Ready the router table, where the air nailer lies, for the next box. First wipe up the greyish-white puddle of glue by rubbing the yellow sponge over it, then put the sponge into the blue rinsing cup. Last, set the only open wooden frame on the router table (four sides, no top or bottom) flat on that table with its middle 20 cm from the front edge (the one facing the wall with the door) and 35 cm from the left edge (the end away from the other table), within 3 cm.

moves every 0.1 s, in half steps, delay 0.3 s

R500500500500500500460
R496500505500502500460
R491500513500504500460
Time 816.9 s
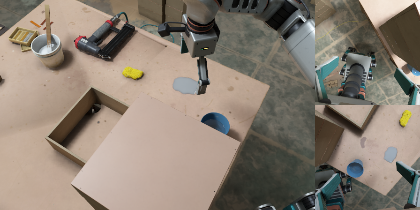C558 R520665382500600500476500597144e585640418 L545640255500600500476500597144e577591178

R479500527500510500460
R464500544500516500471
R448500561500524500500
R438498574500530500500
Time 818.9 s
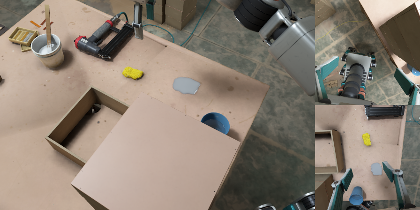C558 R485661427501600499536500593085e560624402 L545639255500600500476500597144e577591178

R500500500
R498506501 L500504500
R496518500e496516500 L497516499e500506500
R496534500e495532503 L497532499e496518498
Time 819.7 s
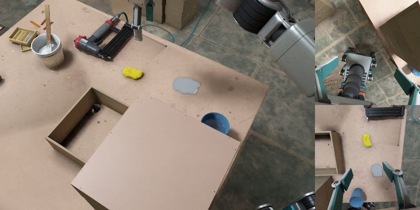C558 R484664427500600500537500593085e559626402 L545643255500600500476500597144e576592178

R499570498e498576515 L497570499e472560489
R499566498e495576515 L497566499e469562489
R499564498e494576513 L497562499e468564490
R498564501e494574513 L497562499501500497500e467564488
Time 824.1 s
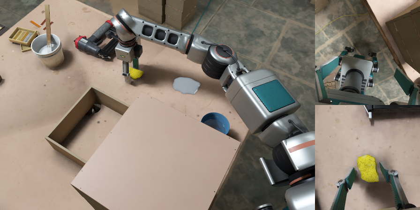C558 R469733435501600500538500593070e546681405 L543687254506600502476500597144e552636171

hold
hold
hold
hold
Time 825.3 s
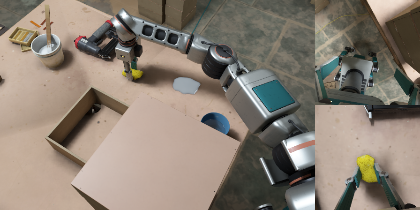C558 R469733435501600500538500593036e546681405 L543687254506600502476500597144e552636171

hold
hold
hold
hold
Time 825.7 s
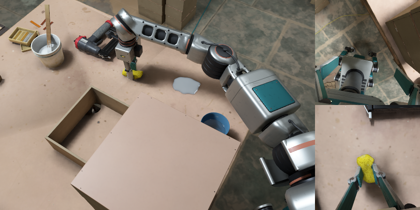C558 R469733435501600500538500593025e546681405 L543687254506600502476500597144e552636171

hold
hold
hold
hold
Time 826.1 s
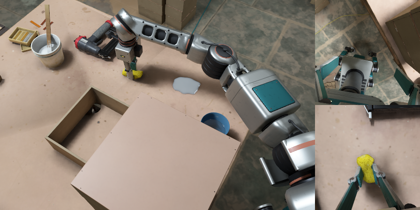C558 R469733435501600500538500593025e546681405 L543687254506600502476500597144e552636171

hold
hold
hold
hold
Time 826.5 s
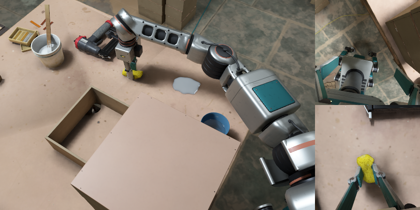C558 R469733435501600500538500593025e546681405 L543687254506600502476500597144e552636171

hold
hold
hold
hold
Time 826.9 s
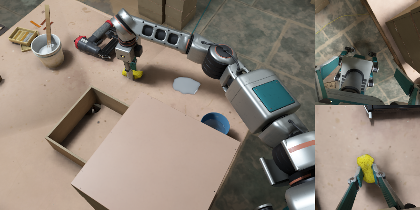C558 R469733435501600500538500593025e546681405 L543687254506600502476500597144e552636171

hold
hold
hold
hold
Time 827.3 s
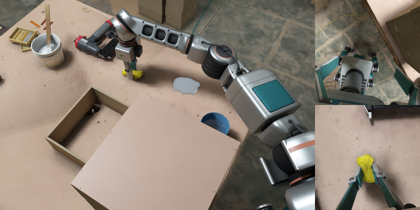C558 R469733435501600500538500593025e546681405 L543687254506600502476500597144e552636171

hold
hold
hold
hold
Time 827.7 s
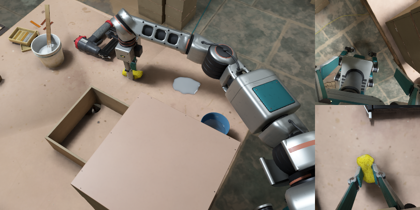C558 R469733435501600500538500593025e546681405 L543687254506600502476500597144e552636171

hold
hold
hold
hold
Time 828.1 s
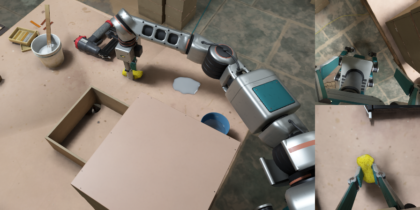C558 R469733435501600500538500593025e546681405 L543687254506600502476500597144e552636171

hold
R502494499
R503486498
R508472495500502500500
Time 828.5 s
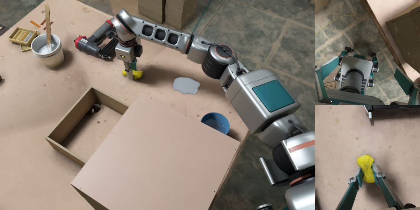C558 R469733435501600500538500593025e546681405 L543687254506600502476500597144e552636171

R514462489
R531460481500502500500
R549466472500502500500
R567476463500504500500
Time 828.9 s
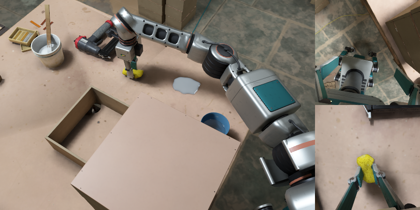C558 R469731435501600500538500592025e546680405 L543687254506600502476500597144e552637171

R577482457
R584488450497504499500
R588492448497504499500
R592496447
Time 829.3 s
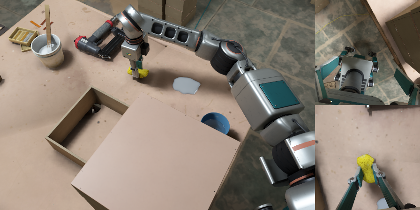C558 R476726430500600501539499592025e554681409 L543687254506600502476500597144e552637171

R594498446499504498500
R591502450499504498500
R587508450
R579516457497504499500e575518510
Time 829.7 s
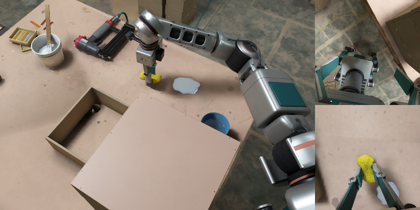C558 R490724423500600501541500591025e568686415 L543687254506600502476500597144e552637171

R570526461497504499500e571516508
R555534471
R536540478
R520536487499502498500
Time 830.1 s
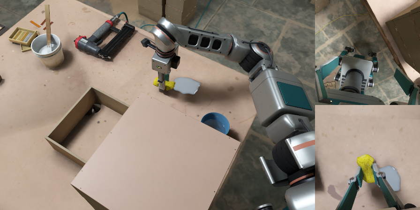C558 R503726415499600501543500590025e581690417 L543687254506600502476500597144e552637171

R512530493
hold
hold
hold
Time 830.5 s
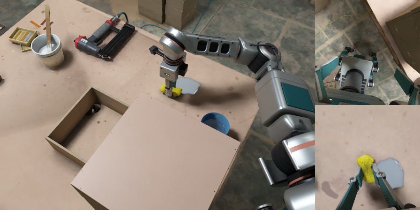C558 R509731412500600500544500590025e588692418 L543687254506600502476500597144e552637171

hold
hold
hold
hold
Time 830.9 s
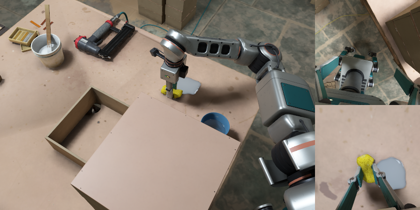C558 R509733411500600500544500590025e589693418 L543687254506600502476500597144e552637171

R500502500
R500506500
hold
R500506500
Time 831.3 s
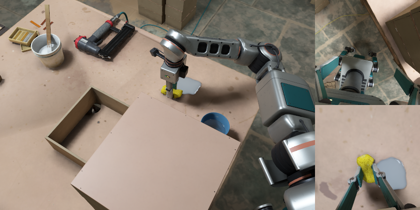C558 R509733411500600500544500590025e589693418 L543687254506600502476500597144e552637171

R500504500
R500504500
R500504500
hold
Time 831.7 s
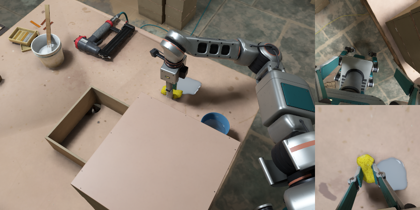C558 R509734411500600500544500590025e589693418 L543687254506600502476500597144e552637171

R501502502
R503502505
R505502511
R509502518
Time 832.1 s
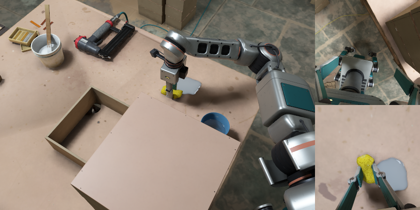C558 R509734411500600500544500590025e590693418 L543687254506600502476500597144e552637171

R513502525
R517502532
R522502536
R525502541
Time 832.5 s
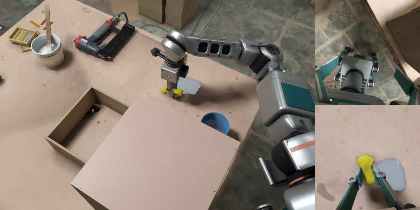C558 R510734413500600500545500590025e590693418 L543687254506600502476500597144e552637171

R529502546
R529502550
R530502552
R530502552
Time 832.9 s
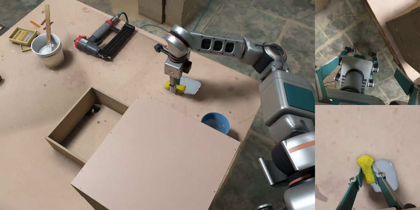C558 R513734418500600500544500590025e594693418 L543687254506600502476500597144e552637171

R530502552
R529502550
R530502547500500500500
R526502545
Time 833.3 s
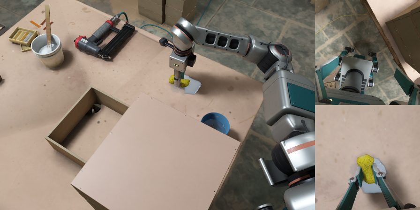C558 R518734426500600500545500590025e598693418 L543687254506600502476500597144e552637171

R524502539
R521502534
R517502527
R511502521
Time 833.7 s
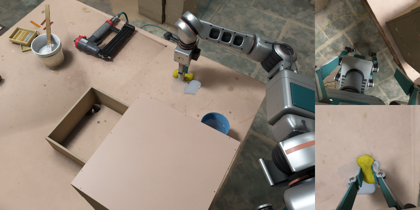C558 R522734432500600500544500590025e602692417 L543687254506600502476500597144e552637171

R507502515
hold
hold
hold
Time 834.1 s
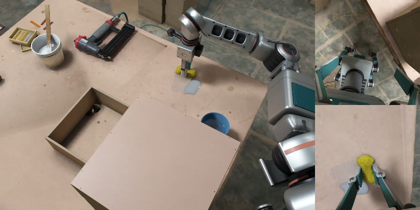C558 R525734437500600500545500590025e604691417 L543687254506600502476500597144e552637171

hold
R497502502
R491502508
R486502511
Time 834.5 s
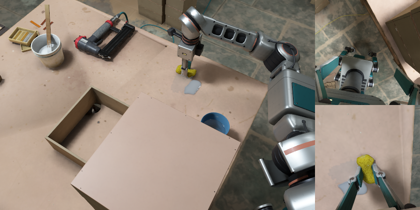C558 R525734438500600500544500590025e604691417 L543687254506600502476500597144e552637171

R480502513
R478502514
R478502514
R480502517
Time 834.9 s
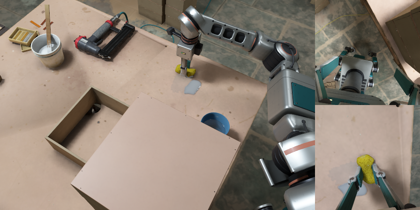C558 R524734439500600500545500589025e603691417 L543687254506600502476500597144e552637171

R483502518
R489502521
R495502522
R502502522
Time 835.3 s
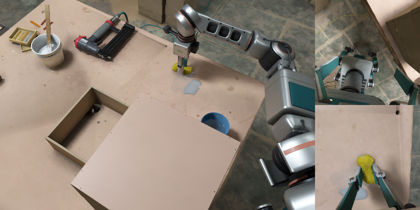C558 R521734441500600500545500590025e599690418 L543687254506600502476500597144e552637171

R507502519
R513504513
R519502507
R523502500
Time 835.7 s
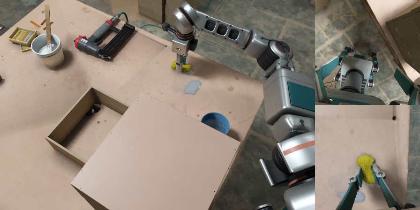C558 R520734444500600500544500590025e598689418 L543687254506600502476500597144e552637171

R526502496
R526502493
R525502491
R524502490
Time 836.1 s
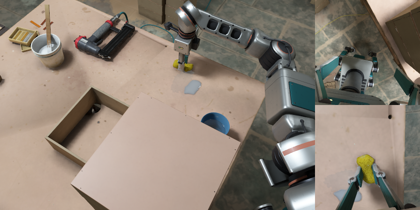C558 R523734445500600500544500590025e599689418 L543687254506600502476500597144e552637171

R523502488
R522502486
R522502486
R522502486
